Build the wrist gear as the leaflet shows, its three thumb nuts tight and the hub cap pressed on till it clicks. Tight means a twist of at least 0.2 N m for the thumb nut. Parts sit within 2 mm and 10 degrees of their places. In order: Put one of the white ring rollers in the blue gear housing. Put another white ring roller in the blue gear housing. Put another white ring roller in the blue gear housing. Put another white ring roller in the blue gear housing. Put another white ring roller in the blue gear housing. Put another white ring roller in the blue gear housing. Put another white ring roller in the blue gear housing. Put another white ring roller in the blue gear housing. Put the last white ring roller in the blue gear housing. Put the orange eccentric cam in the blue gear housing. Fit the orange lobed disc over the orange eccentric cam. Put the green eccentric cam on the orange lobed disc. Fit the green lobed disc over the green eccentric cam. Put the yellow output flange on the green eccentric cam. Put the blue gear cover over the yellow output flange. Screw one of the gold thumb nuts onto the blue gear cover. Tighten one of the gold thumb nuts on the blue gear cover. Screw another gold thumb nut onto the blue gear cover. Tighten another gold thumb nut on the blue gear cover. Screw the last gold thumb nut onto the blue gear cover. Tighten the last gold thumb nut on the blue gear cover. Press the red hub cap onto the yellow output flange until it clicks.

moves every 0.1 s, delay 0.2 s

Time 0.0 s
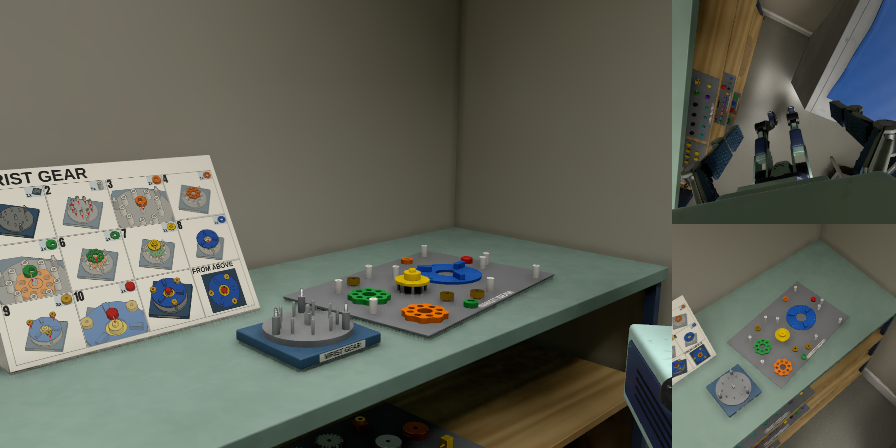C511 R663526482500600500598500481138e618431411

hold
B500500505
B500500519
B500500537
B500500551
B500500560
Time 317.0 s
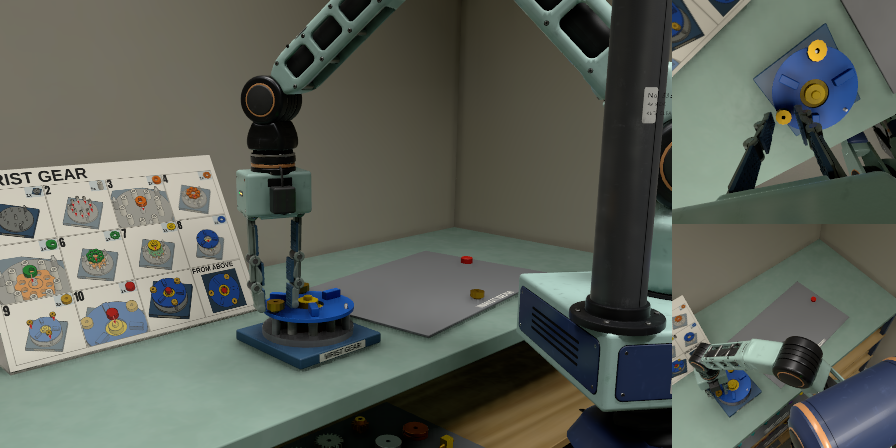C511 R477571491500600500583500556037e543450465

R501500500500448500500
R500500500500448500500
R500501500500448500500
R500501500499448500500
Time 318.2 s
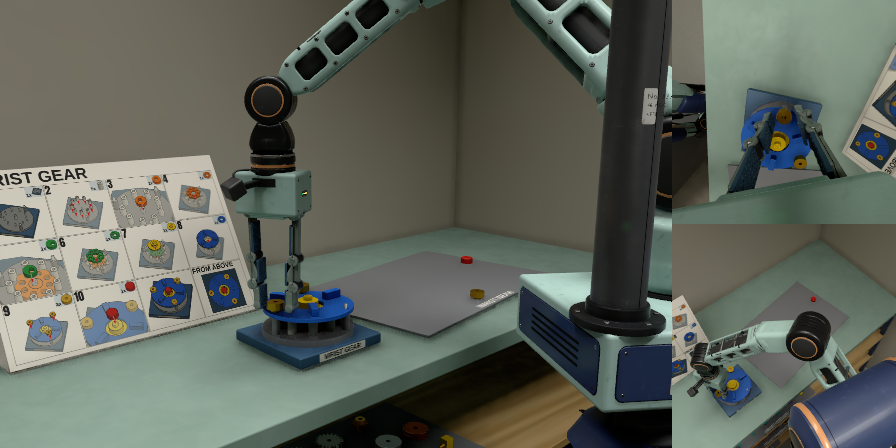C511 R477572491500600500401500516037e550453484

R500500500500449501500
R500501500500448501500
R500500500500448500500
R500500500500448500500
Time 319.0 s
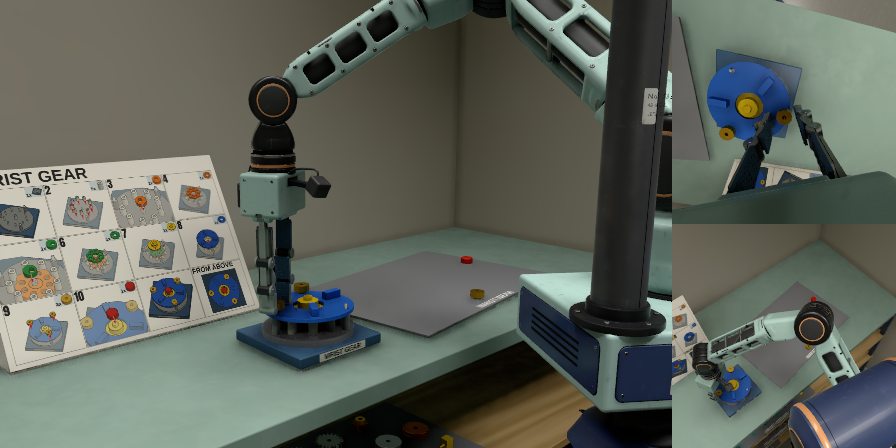C511 R477572491500600500471500404037e554459496

R500500500500498500500
hold
R500500500500500500485
hold
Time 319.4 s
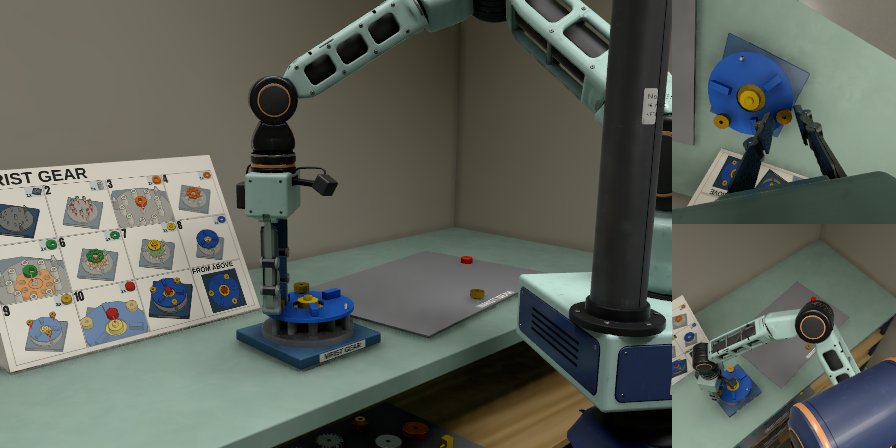C511 R477572491500600500486500401037e554460498

hold
hold
hold
hold
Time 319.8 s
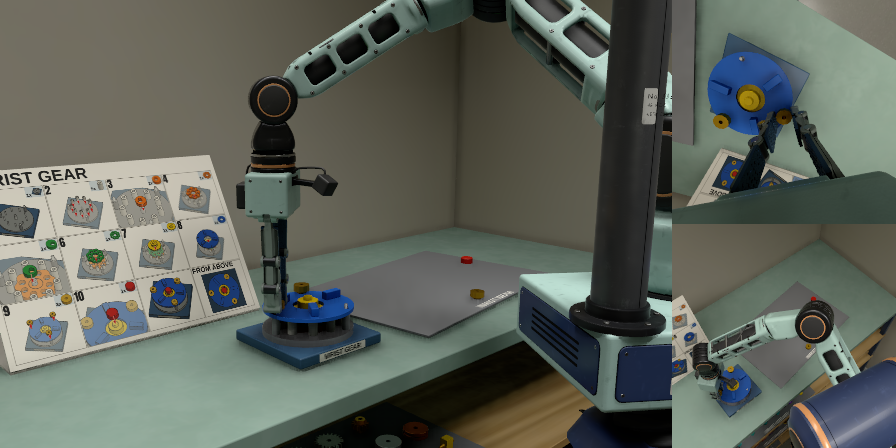C511 R477572491500600500486500401025e554460498

R500500501500500500495
hold
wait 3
R500500500500508500500
R500500500500517500500
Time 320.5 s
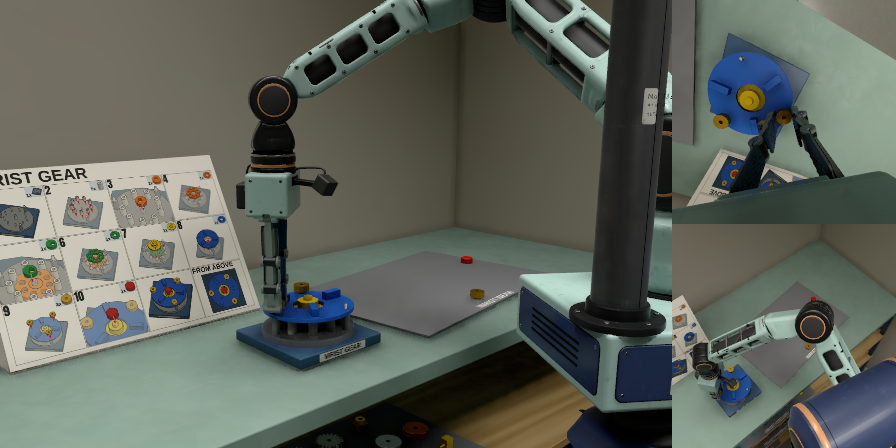C511 R477572491500600500486500401025e554460498

R500500500500528500500
R500501500500535500500
R500501500500538500500
R500501500500539500500
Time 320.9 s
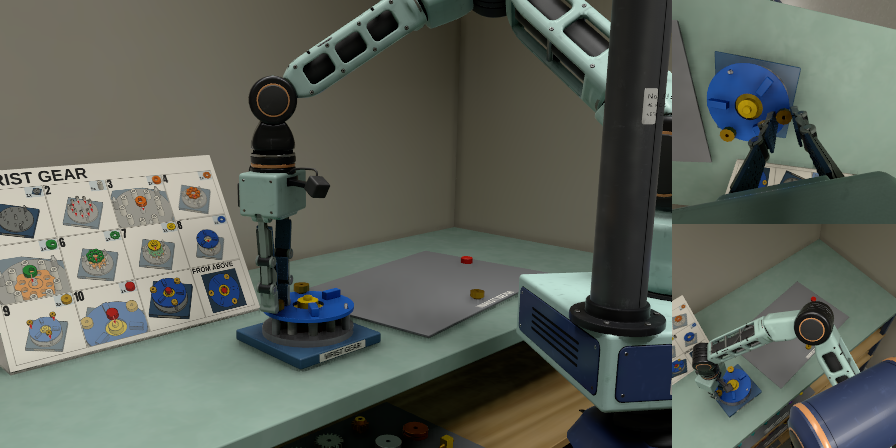C511 R477572491500600500455500411025e554459496

R500501500500540500500
R500501500500540500500
R500501500500539500500
R500501500500538500500
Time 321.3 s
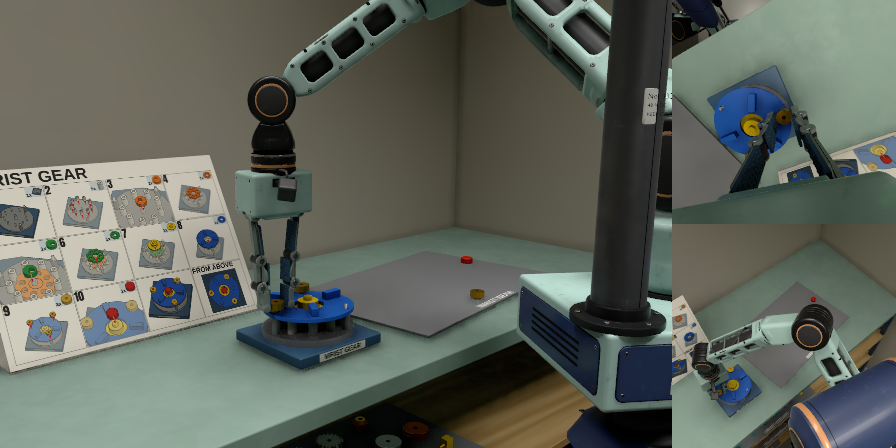C511 R477572491500600500412500452025e552456491

R500501500500539500500
R501501500500539500500
R501500500500539500500
R500500500500540499500
